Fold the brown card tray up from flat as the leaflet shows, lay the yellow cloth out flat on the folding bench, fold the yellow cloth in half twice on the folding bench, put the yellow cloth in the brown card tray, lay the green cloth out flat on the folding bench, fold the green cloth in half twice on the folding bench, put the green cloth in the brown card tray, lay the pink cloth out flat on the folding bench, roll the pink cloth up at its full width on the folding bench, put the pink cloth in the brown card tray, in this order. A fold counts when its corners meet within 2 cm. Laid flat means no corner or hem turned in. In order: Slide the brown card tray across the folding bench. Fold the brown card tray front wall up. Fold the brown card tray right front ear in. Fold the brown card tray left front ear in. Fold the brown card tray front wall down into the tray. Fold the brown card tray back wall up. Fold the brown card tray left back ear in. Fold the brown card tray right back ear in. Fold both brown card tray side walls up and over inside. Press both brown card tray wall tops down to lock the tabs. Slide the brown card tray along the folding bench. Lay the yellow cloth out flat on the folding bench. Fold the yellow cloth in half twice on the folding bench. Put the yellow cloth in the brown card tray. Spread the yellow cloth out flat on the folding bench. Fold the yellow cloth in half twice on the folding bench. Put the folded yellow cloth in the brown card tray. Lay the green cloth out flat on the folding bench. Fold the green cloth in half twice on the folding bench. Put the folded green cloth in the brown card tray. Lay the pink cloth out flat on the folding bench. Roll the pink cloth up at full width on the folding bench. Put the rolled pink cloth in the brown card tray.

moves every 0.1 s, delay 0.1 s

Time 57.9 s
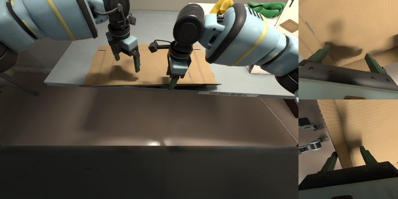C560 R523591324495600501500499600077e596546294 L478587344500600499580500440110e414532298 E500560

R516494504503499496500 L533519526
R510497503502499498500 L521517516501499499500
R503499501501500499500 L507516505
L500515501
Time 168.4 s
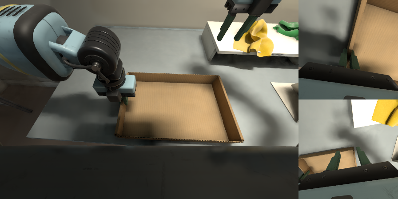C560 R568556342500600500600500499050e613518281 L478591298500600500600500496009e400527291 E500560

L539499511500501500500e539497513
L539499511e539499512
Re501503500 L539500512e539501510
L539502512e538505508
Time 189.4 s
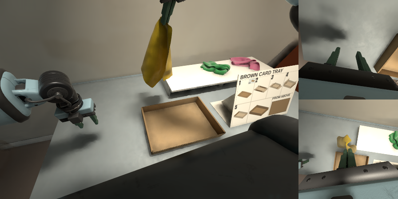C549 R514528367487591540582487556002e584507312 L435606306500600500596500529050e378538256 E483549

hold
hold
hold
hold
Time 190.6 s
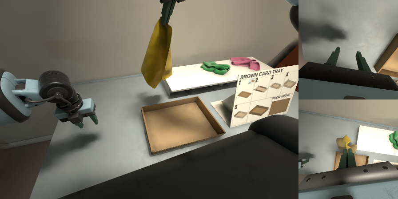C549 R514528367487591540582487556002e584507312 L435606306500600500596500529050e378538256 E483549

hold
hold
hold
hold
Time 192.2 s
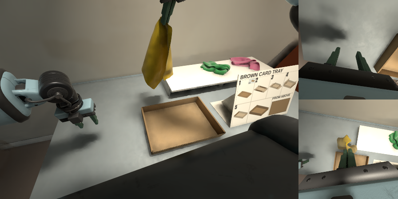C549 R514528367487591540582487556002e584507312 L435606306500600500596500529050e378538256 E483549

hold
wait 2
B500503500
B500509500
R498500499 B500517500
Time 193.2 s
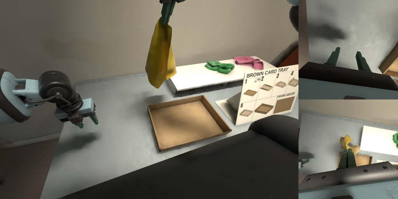C549 R514528366487591540582487556002e586507312 L435606306500600500596500529050e380538257 E483549

B500527499
B500522500
B500516500
B500508500
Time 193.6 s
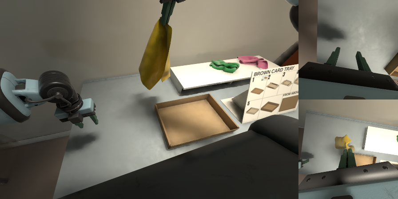C549 R514528366487591540582487556002e586507312 L435606306500600500596500529050e380538257 E483549

hold
hold
B500500500
hold
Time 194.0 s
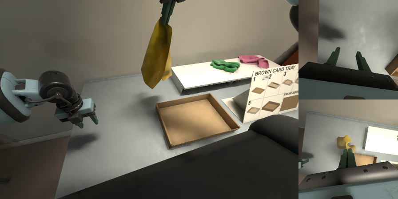C549 R514528366487591540582487556002e584507312 L435606306500600500596500529050e378538256 E483549

hold
hold
hold
hold
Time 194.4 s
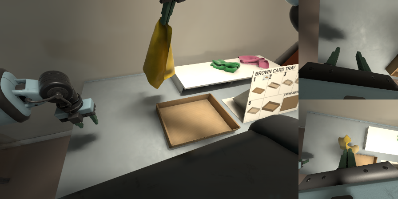C549 R514528366487591540582487556002e584507312 L435606306500600500596500529050e378538256 E483549

hold
hold
hold
hold
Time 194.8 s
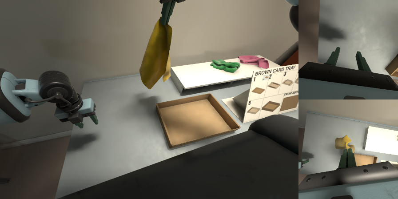C549 R514528366487591540582487556002e584507312 L435606306500600500596500529050e378538256 E483549

hold
hold
hold
hold
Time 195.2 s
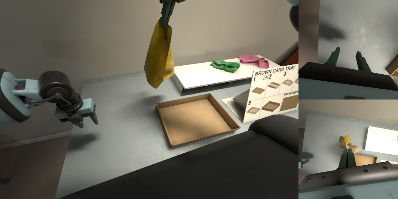C549 R514528366487591540582487556002e584507312 L435606306500600500596500529050e378538256 E483549

hold
hold
hold
hold
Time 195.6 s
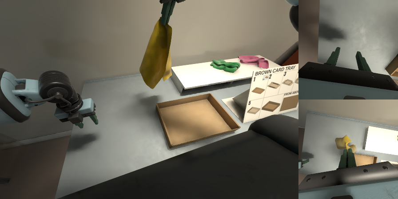C549 R514528366487591540582487556002e584507312 L435606306500600500596500529050e378538256 E483549

hold
hold
hold
hold
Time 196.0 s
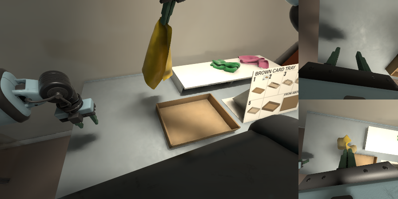C549 R514528366487591540582487556002e584507312 L435606306500600500596500529050e378538256 E483549

hold
hold
hold
hold
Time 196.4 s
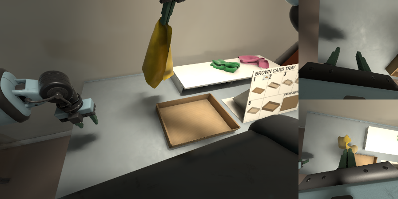C549 R514528366487591540582487556002e584507312 L435606306500600500596500529050e378538256 E483549

hold
hold
hold
hold
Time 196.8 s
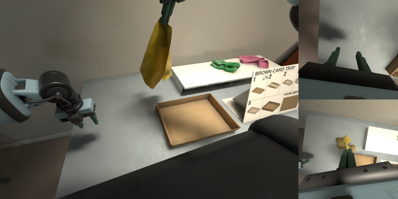C549 R514528366487591540582487556002e584507312 L435606306500600500596500529050e378538256 E483549

hold
hold
hold
hold
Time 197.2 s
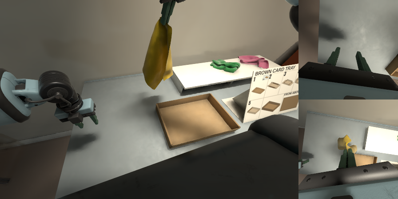C549 R514528366487591540582487556002e584507312 L435606306500600500596500529050e378538256 E483549

hold
hold
hold
hold
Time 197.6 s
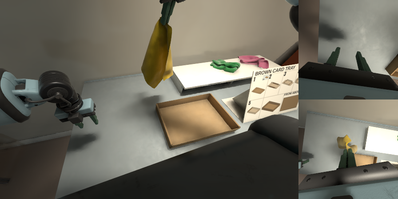C549 R514528366487591540582487556002e584507312 L435606306500600500596500529050e378538256 E483549

hold
hold
R497502496500495498500 L502499500498495495500
R494504493500490496500 L503498499495490491504
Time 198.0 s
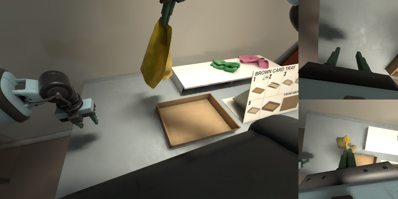C549 R514528366487591540581487557002e584507312 L436606306501600499595499530050e378538256 E483549

R493504492499488496500 L503499499494489489500
R493504492499488496500 L504498499494489489500
R494504492499489496500 L504498500494489489500
R494503492499489496500 L504498500494488489500
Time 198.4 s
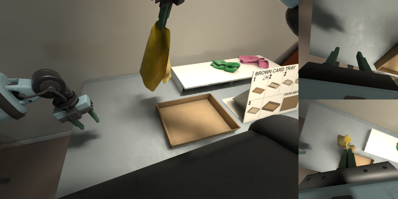C549 R511530363486592537569483570002e584508312 L437605306518598492588488546054e376541254 E483549

R494503492499488496500 L504497500494488489500
R493503491499488496500 L504497500494489489500
R493504492499488496500 L504497501495489489500
R494504492500488496500 L504497501495489489500
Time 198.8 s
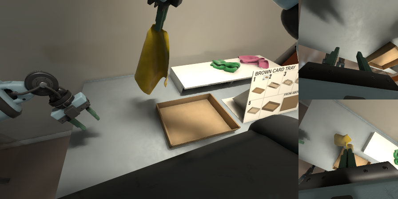C549 R508531359485593533554480582002e582508313 L439604306536593488575479563054e374544251 E483549

R494504492500489496500e497498500 L504497501494489489500
R493503492499489496500e496497499 L504497501494488489500
R493503492499488496500 L504497501494488489500
R493505493499488496500 L504497501494489489504
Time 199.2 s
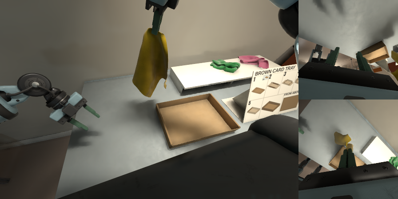C549 R505533355486595529535477591002e580508313 L441602306555583489556474578054e371549247 E483549

R493503492499488496500 L504496501495489489500e496504491
R494504492499489496500 L504497501494489489500
R494504492500489496500 L503497502494489489500
R494506492499488496500 L504498502494489489500
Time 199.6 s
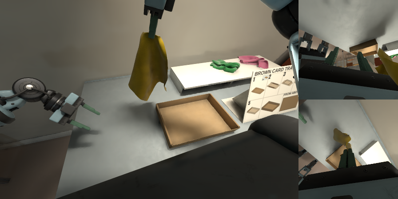C549 R502535352487596526519477595002e578508314 L442601307568573492540473588058e370551244 E483549

R494504492499488496500 L504496502495488489500
R494503492499488496500 L503496502494488489500
R494503491499488496500 L503496502494489489500
R494503492500489496500 L502496502495489489500
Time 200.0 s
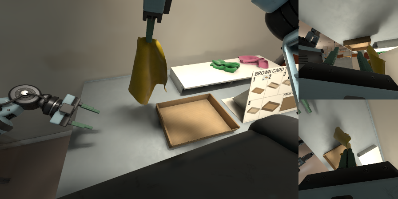C549 R499537349488597522500478597002e576509315 L444600308580560499519476595058e368555240 E483549

R494504492500489496500 L502496502495489489500
R494504492499488496500 L502496502494488489500
R493504492499488496500 L503496503494488489500
R493504492499489496500 L502496503494489489504
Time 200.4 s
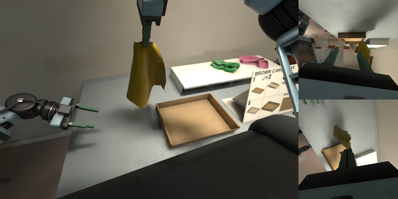C549 R497538345491598520481479596002e573510316 L445598309588546509498484599058e366559235 E483549

R493504492499489496500 L501496503494489489500
R494504492499488496500 L502496502495489489500
R494504492500488496500e494498499 L502496502495489489500
R495504492500489496500 L501496503495489490500e497504490
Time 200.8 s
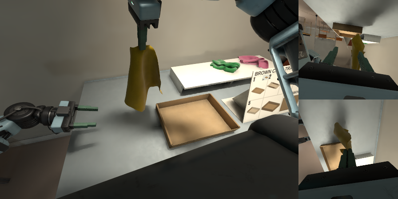C549 R494540341493598517463482591002e569510316 L446596310592532522479494598062e365563230 E483549

R497503495 L500498502496493494500
R499499499500498500500 L500498501499498498503
hold
L500500500500500500495
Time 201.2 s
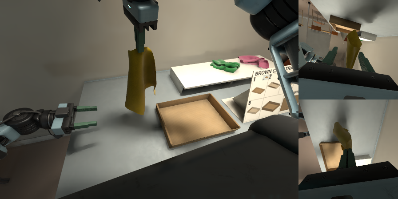C549 R492541339495599516455483588002e568509316 L446595311592526528471500596065e365563227 E483549

hold
L500500500
hold
hold
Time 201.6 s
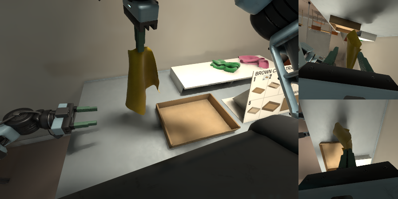C549 R492541339495598516455483588002e568509316 L446595311592526528471500596060e365563227 E483549

hold
hold
hold
hold
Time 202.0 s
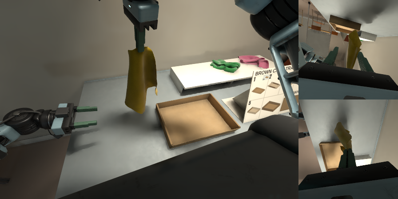C549 R492541339495598516456483588002e568509316 L446595311592526528471500596060e365563227 E483549

hold
E508498
E530495
E554491
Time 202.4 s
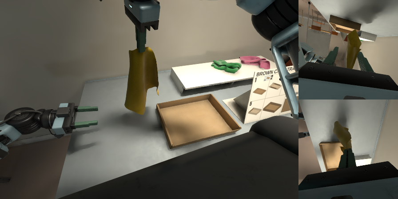C549 R494541340495598517457483589002e569509314 L447595312593526526473500596060e364563229 E484548

E567489
E556490
hold
hold
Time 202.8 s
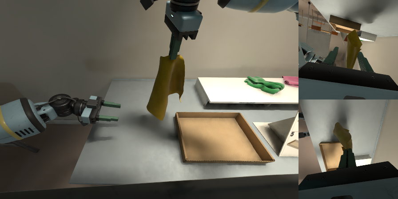C546 R522542337499598517481483597002e588510294 L469596322596526502498500600060e368564263 E498546

hold
hold
hold
hold
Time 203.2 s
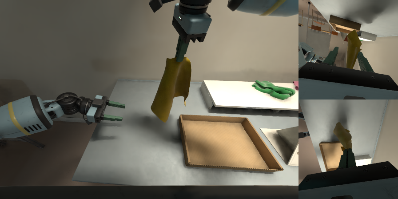C546 R525542336500598517483483597002e590510291 L472596323596526499500500600060e369564266 E500546

hold
hold
hold
hold
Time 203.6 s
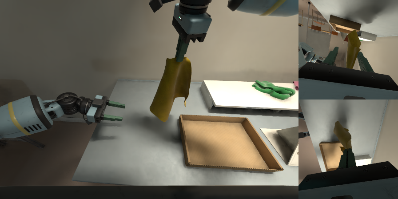C546 R525542336500598517483483597002e590510291 L472596323596526499501500600060e369564266 E500546

hold
hold
hold
hold
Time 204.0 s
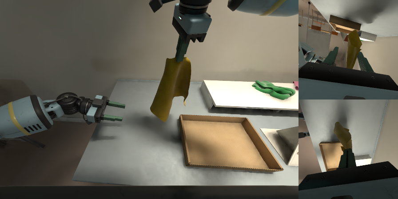C546 R525542336500598517483483597002e590510291 L472596323596526499501500600060e369564266 E500546

hold
hold
hold
hold
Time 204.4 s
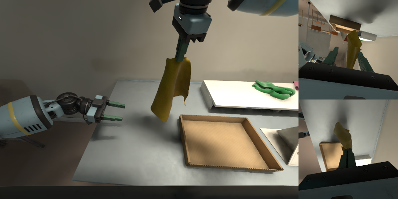C546 R525542336500598517483483597002e590510291 L472596323596526499501500600060e369564266 E500546

hold
hold
hold
hold
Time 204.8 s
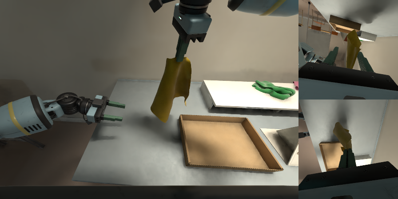C546 R525542336500598517483483597002e590510291 L472596323596526499501500600060e369564266 E500546

hold
hold
hold
hold
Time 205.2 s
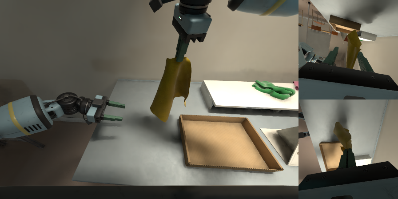C546 R525542336500598517483483597002e590510291 L472596323596526499501500600060e369564266 E500546

hold
hold
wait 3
R499500501500494499500 L502500501
R498500502500488498500 L504500501500500500503
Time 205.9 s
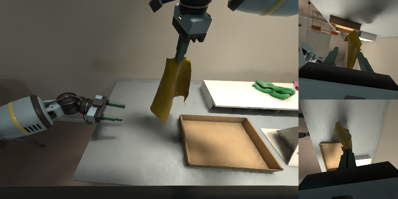C546 R525542336500598517483483597002e590510291 L472596323596526499501500600060e369564266 E500546

R498500502500487497500 L504500501
R498500502500487497500 L503499501500500500495
R498500502500486498500 L503500501
R498500502500486498500 L504501501
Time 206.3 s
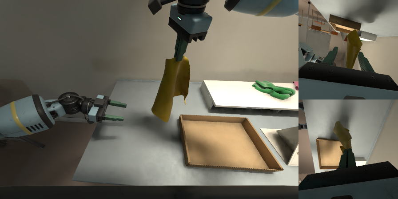C546 R524542337500599517465484592002e589511292 L473596323596526499501500600058e370565267 E500546

R498500503500487498500 L504501501
R498499503500487497500 L504500502
R498499502500487497500 L504500502
R497500502500487498500 L504500501500500500503
